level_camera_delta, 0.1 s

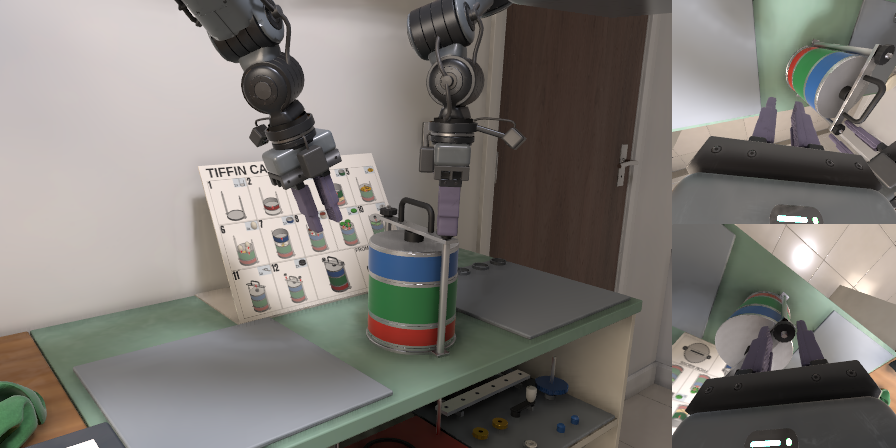R 170 201 871, 0 100 0, -15 0 -99, 36. L -16 191 856, 33 93 18, 81 -37 45, 24. Base. Camera 414, 0 23 97, 100 -1 0

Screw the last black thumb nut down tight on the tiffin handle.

R500494499500483500500 B500500500
